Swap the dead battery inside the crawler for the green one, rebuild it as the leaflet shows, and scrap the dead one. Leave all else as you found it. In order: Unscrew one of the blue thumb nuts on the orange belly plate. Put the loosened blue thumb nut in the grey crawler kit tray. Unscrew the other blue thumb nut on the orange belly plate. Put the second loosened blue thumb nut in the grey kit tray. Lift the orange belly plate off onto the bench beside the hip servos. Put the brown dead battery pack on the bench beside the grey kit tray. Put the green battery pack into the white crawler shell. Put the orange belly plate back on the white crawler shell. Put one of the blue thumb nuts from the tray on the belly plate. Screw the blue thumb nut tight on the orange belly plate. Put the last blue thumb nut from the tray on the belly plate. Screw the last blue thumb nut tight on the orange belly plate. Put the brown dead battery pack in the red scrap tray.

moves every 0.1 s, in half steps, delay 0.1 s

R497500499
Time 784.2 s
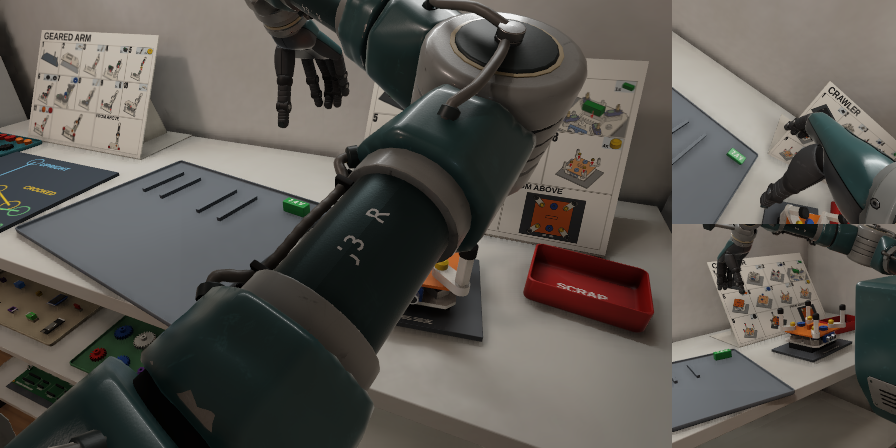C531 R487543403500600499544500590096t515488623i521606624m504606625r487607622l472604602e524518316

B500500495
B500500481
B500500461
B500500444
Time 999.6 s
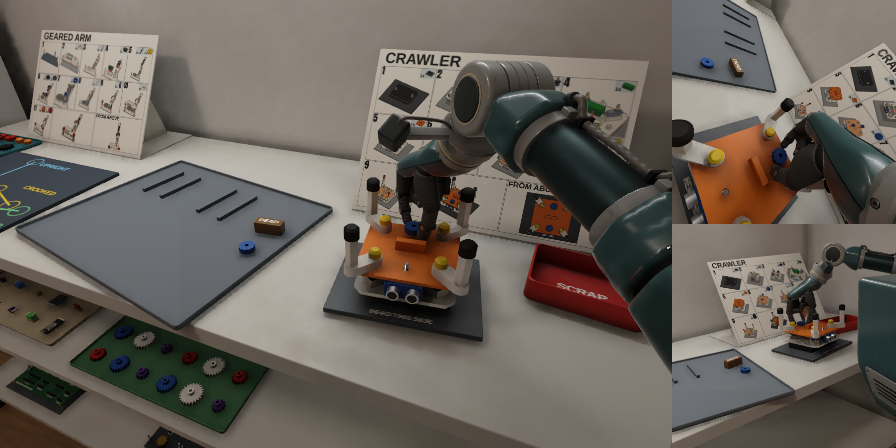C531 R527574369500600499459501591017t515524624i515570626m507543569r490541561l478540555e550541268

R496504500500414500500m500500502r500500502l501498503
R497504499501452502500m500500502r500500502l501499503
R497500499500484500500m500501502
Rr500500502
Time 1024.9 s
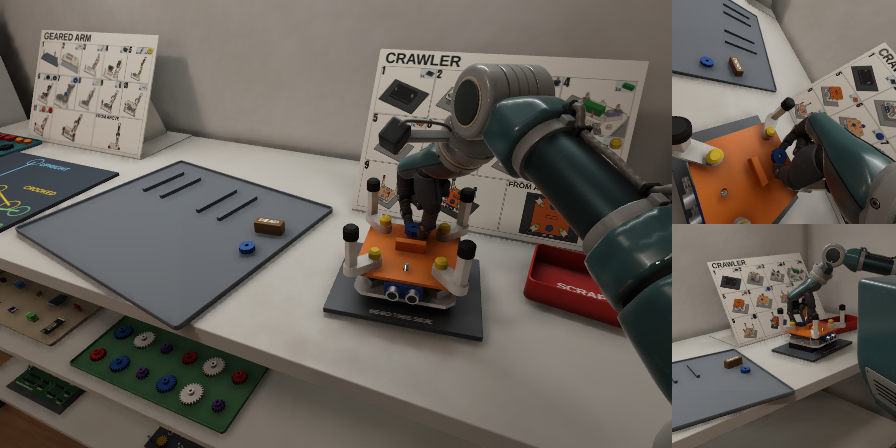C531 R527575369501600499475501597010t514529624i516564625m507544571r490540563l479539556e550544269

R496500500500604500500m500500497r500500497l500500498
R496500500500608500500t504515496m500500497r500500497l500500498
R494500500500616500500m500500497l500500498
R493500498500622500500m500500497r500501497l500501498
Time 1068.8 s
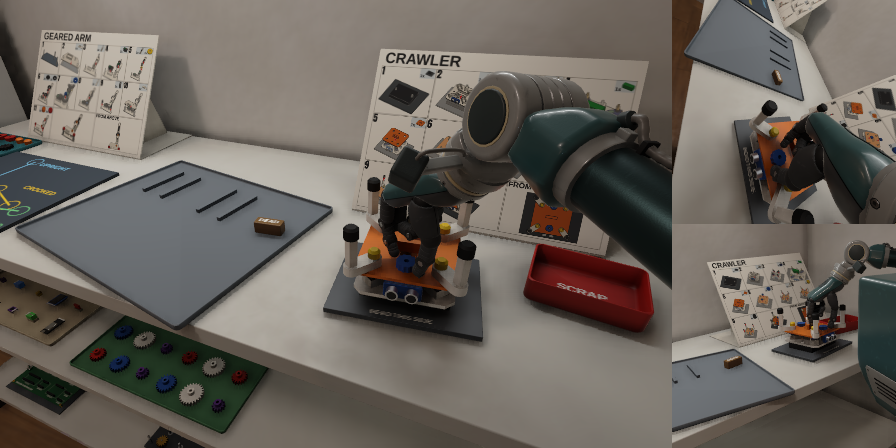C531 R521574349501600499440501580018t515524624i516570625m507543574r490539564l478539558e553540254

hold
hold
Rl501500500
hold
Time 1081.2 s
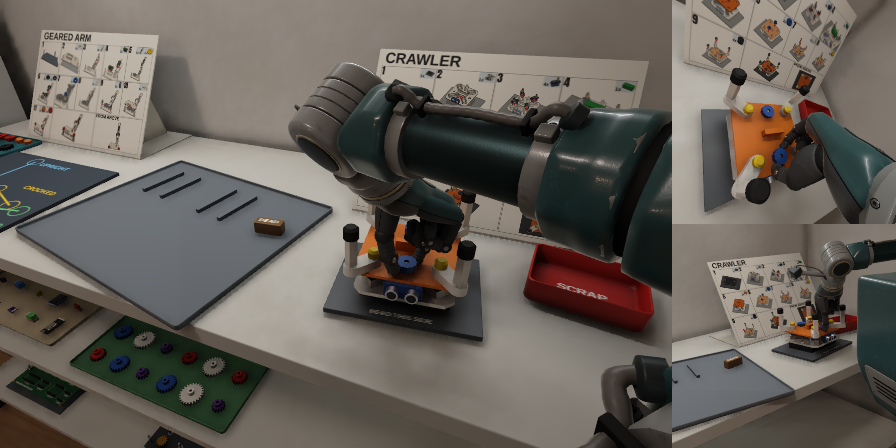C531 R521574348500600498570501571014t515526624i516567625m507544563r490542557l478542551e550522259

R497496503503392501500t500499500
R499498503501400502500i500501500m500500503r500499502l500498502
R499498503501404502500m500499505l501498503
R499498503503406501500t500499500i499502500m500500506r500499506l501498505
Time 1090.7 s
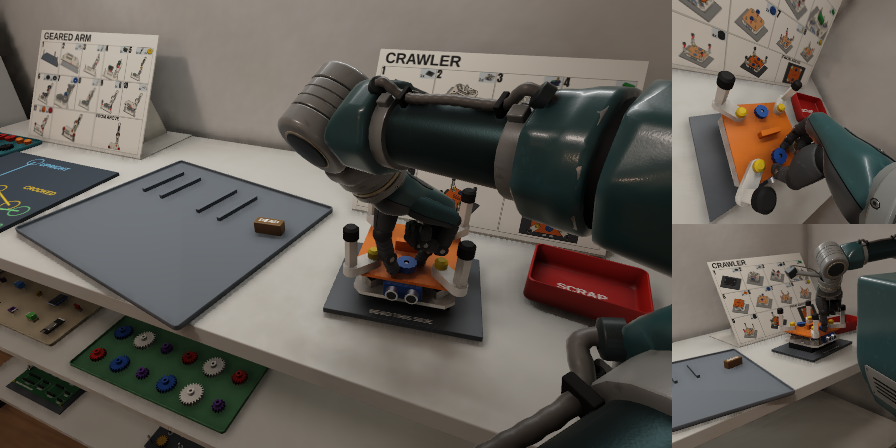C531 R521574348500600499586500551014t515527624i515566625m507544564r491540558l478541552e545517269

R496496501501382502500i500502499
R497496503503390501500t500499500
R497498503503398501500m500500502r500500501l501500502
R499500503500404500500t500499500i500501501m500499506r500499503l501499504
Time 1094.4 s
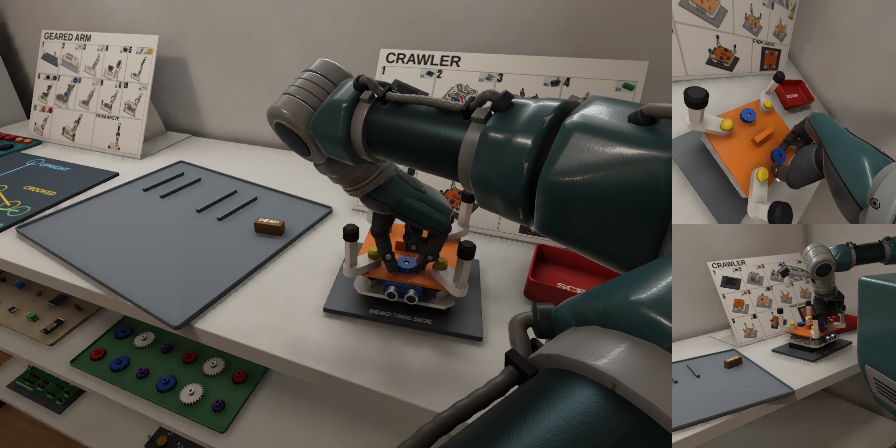C531 R521575348500600500599500512011t516528624i516563625m506545563r490543556l478542551e543521277

R496500500500480500500t500499500i501500500m500499500l500499500e502476482
R496498501500448500500i501501500e513478456
R497496503498410501500t500498500i501501500
R499496503498384501500t499498500i500501500
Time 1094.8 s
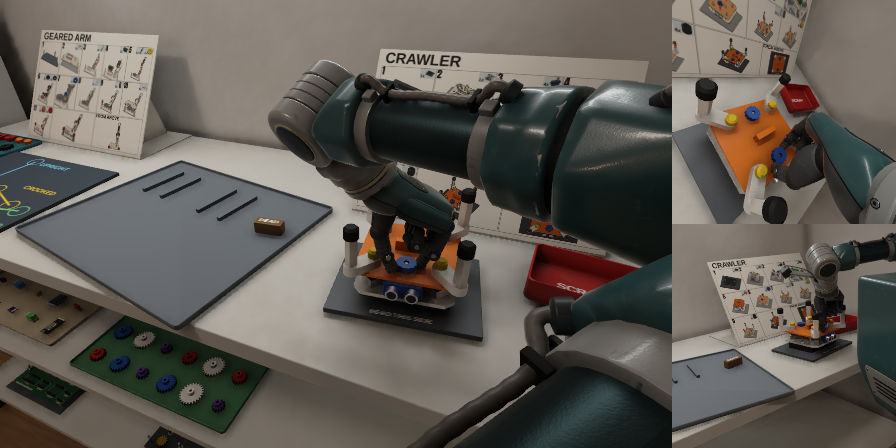C531 R521575348500600500596500528013t516527624i516566626m506545563r490542556l478541551e544518273

R499496503500378500500t500497500i500502500
R496496501502384499500
R497496503502394499500i500502500m500500502r500499502l501500501
R499498503501400502500t499499500m500499506r500497503l501500503
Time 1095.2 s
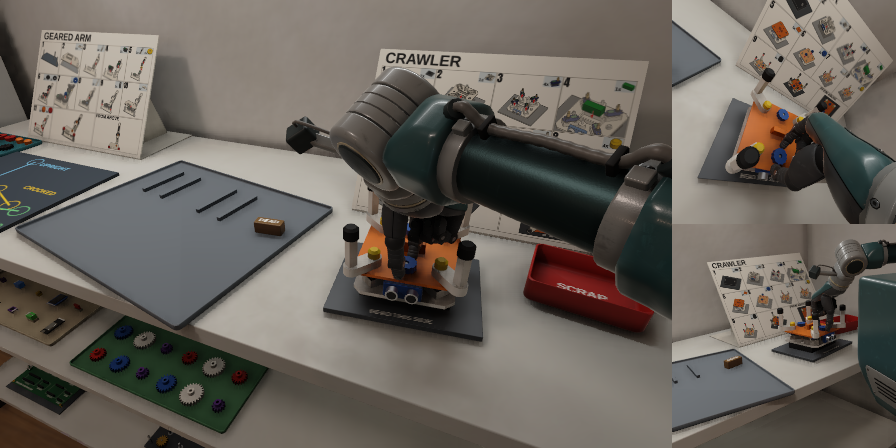C531 R521574348501600499545501589016t516525624i516568626m506544563r490542556l478541551e551524254

R499498503501404502500i499501500m500498507r500499506l501499503
R498498501501406502500m500499507l501499506
R498498501501406502500m500500506r500499503l500499504e504552516
R498502501500400500500m500501504r500500502l500499504e501584540
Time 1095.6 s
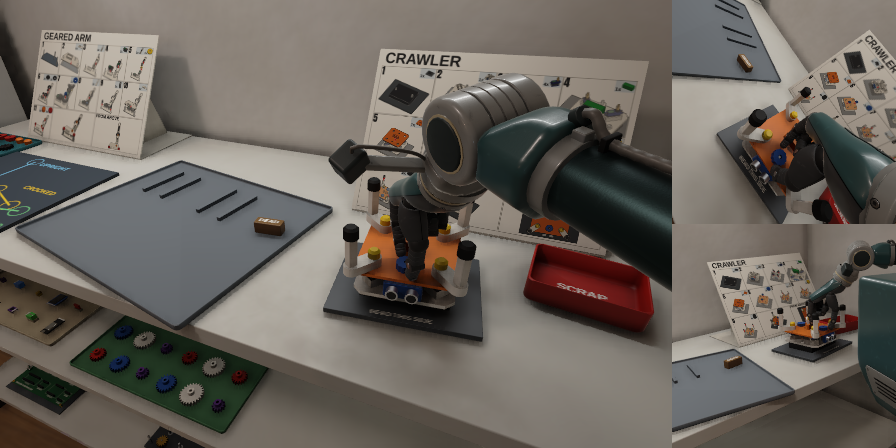C531 R521574349501600499478501598017t515524624i515569626m506542570r490540561l479540555e553531248

R497506499500398500500r500501503l500500502
R496506500501428502500r500501503
R496500500500468500500r500500502
Rl500500501
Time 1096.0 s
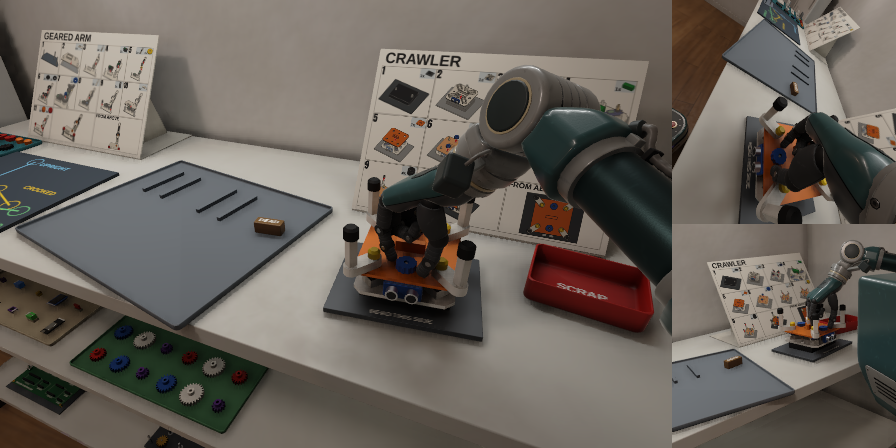C531 R521575349500600500424500565018t515524624i515570626m506543574r490541565l478539559e553543257

hold
R498500501500500500500t500502500i500497500
Rt500504500i500494500
R498500501500502500500t500504500
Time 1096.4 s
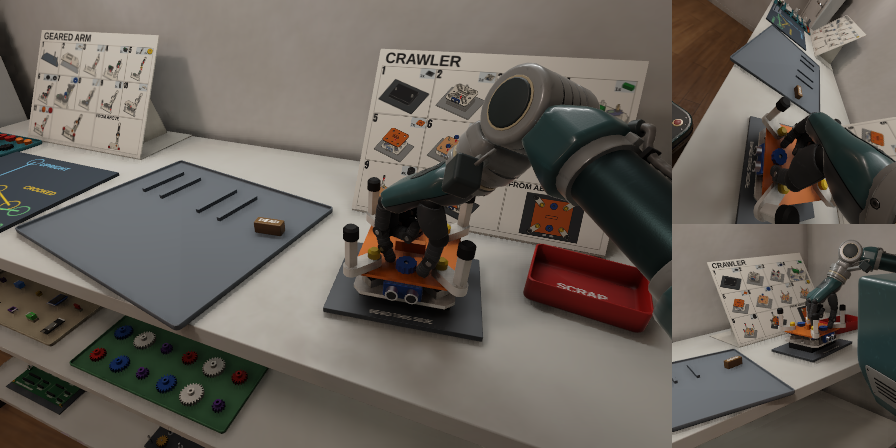C531 R521575349500600500422500563017t515524624i515569626m506543574r490540566l478539560e553544258

R500500500500506500500t500504500i500495500
R497500499500508500500i500496499
R497500499500514500500t501510497i502489496m500500498r500501498l501500498
R498500501499522498500t501518495i503481493m500500497r500500497
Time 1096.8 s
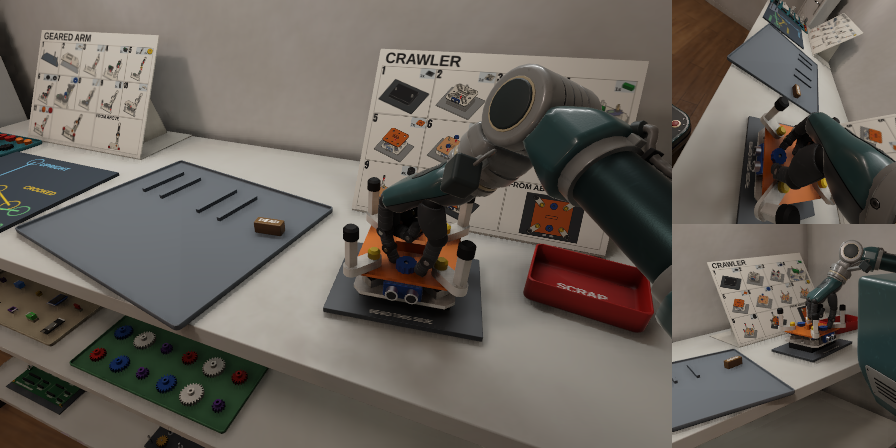C531 R521575349500600500424500565012t515527624i515565626m507543574r490540566l478539560e553544257

R498500501499550498500t502520494i503480493m500500497l501500497
R497500499500580500500t502520494i503480493m500500497r500500497
R497500499502596499500t503521493m500500497r500500497l501500497
R497500499502598499500m500500497r500500497
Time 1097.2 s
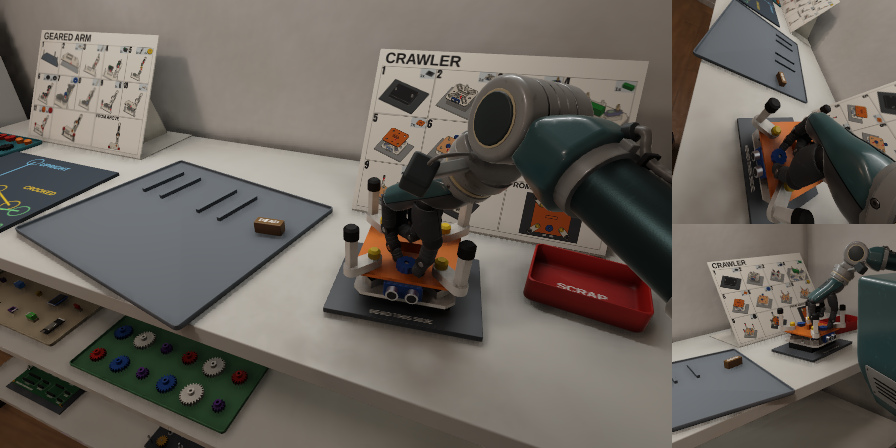C531 R521575349500600499458501591010t513528624i515563625m507544570r490540562l479539557e554540250

R497502499500598500500m500500497r500500497l500500498e500490500
R496500500500592500500t505520494m500500497l500500498
R496500500500582500500m500500497r500501497l500500498
R496500500499576498500
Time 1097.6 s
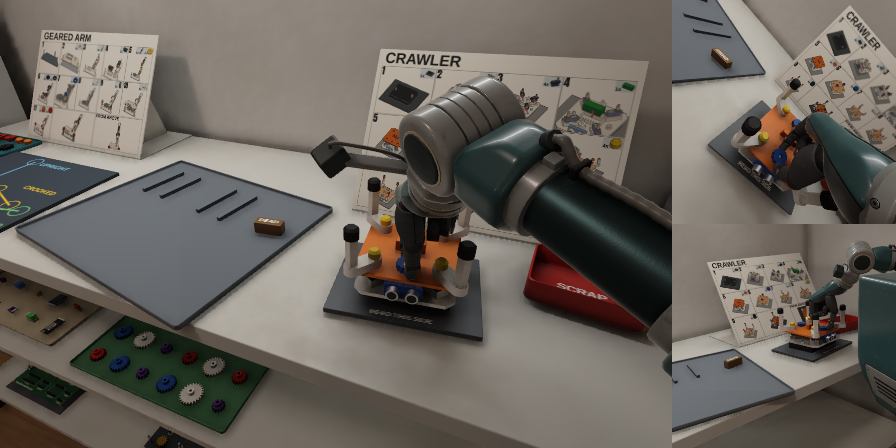C531 R521575348500600500515500599010t513528624i516563625m507544567r490540559l479539554e554538251

R497500497499576498500t507520494m500501498l500501498
R495500498499576498500e487480555
R495500498499576498500m500501498r499501499
R495500498497576499500e477478567
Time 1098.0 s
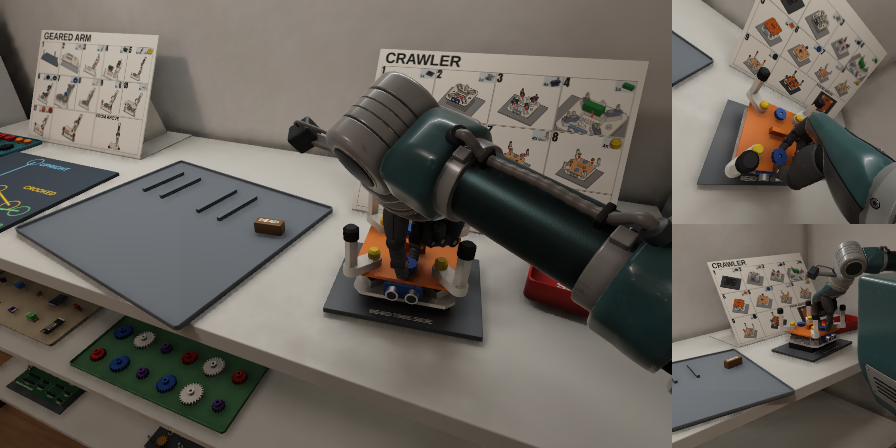C531 R521575348500600500564500577010t513528624i516563625m507544564r491541557l479540552e552535260

R495500498497576499500r499501499l500501499e476474563
R495500498497576499500e470452559
R494500496497574499500t509520494r500502499e464436555
R496500495497552499500e472450537
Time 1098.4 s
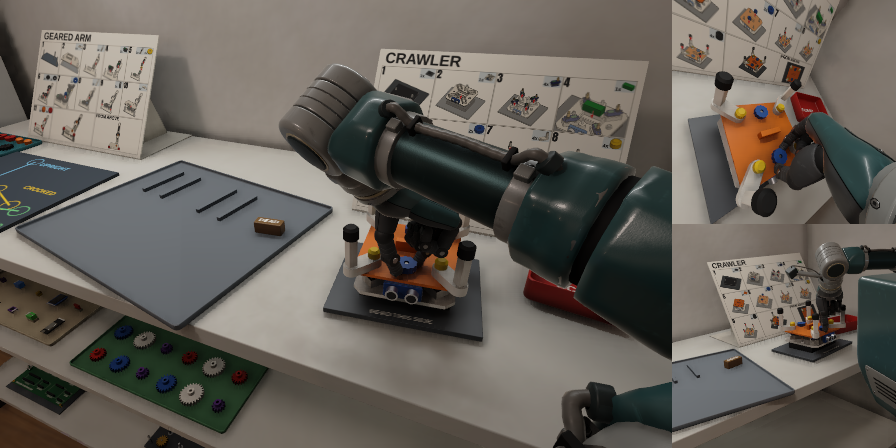C531 R521575348500600501596500529010t511529624i516563625m507545563r490542556l478541551e545525275

R497498499500476500500e511526485
Rt511520494
R498500501
hold
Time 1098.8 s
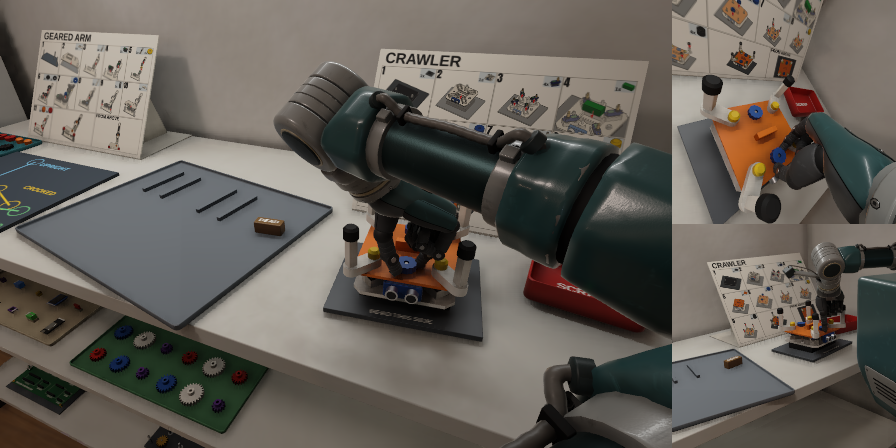C531 R522575347500600501595500532010t514529624i516562625m507545563r490543556l478541551e547528272

hold
hold
R498500501
Ri503482493
hold
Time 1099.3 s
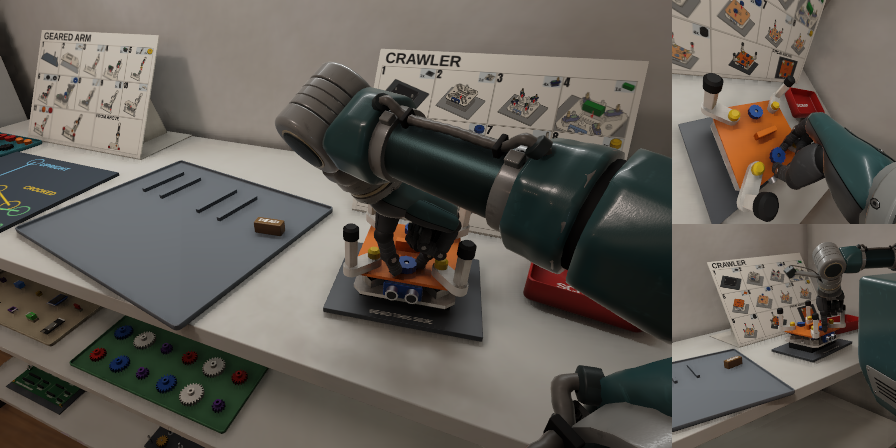C531 R522575347500600501595500532010t514529624i515562625m507545563r490543556l478541551e547528272

hold
Rt506513496i502488496
Rt501503499i500497499
Rt500499500i500501500
Rt500499500i500501500
Rt501499500i500502500
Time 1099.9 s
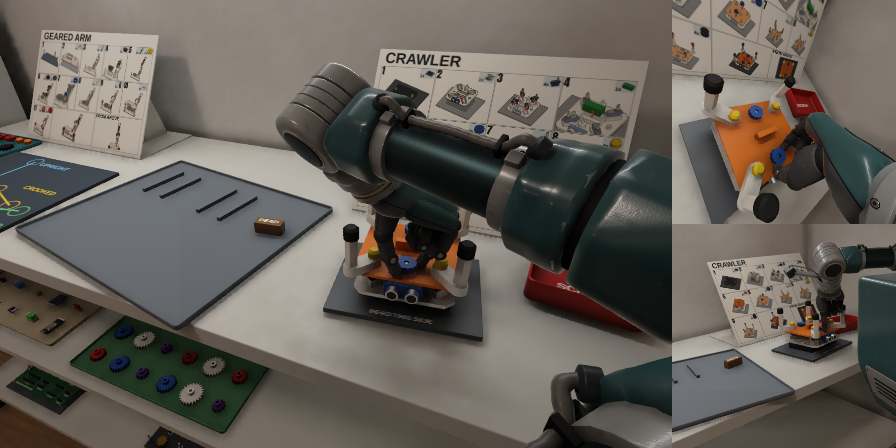C531 R521575348500600501595500533013t513527624i515564625m507545563r490543556l478541551e547528272

Rt501498500i500502500
Rt501497500i500503500
Rt501497500
R496494500500498500500
R494474502500492500500e497472493
R491452506500486500500t500501500i500501500m500499503r500498502l500499501e495452487
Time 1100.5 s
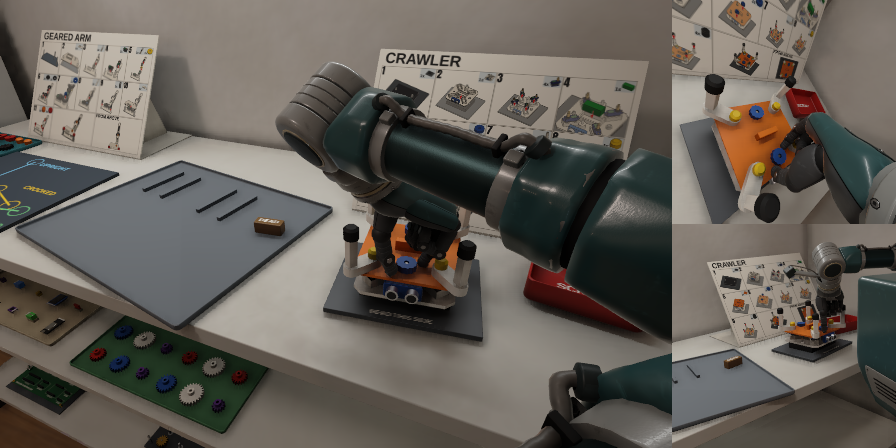C531 R521575348500600501594500533018t514523624i515568625m507545563r490543556l478541551e547528272

R487428510500480500500m500499506r500499504l500499503e491446488
R479420517500476500500t501501500i500501500r500498507l501498507
R468428528500474500500i500501500m499500506
R453446540499472498500m499500506r500499503l501499503
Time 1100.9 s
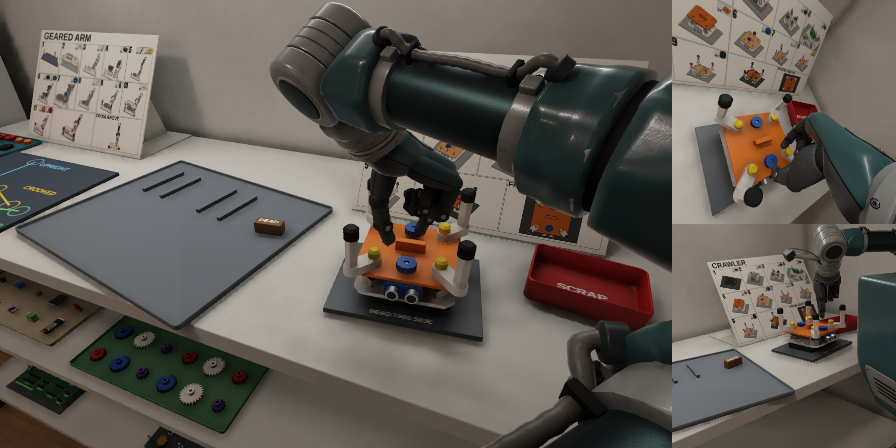C531 R519562350499600501589500545017t514524624i515569625m507544568r490542559l478540554e545518271

R437470553499470498500r500500502l500500502
R426490564500468500500r500500502l500500502
R420510570500466500500m500500502e466504561
R419524571502466499500r500500502e462508562
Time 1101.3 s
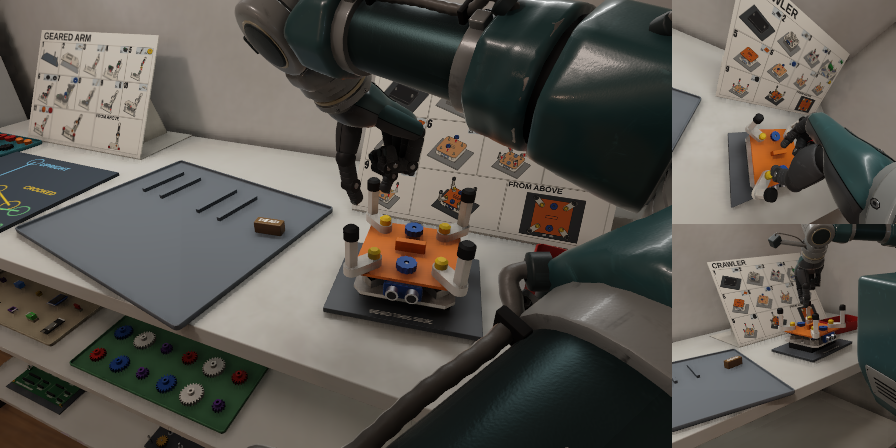C531 R508555360500600500578500563018t515524624i515570625m506543573r490541564l478539558e540515279

R418536569502466499500e463516560
R421544568500466500500r500499501e466536561
R425550566500466500500e466548561
R425554566500468500500e463548558
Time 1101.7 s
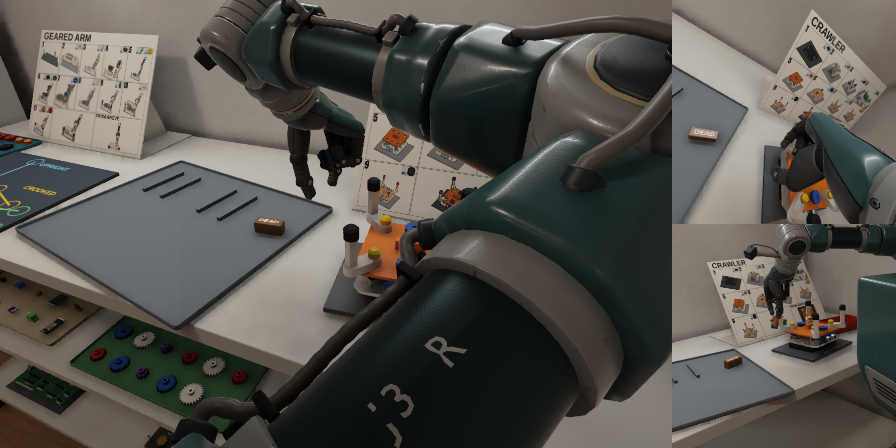C531 R492561375500600499561500580018t515524624i515570625m506543574r490541566l478539559e532518292

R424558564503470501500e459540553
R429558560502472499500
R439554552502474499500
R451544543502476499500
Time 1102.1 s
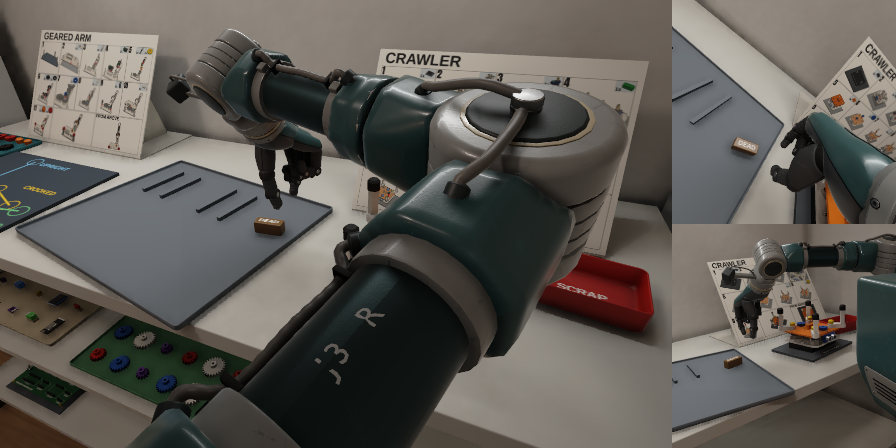C531 R476574390501600499540501592018t515524624i515570625m506543574r490540566l479539559e522528306

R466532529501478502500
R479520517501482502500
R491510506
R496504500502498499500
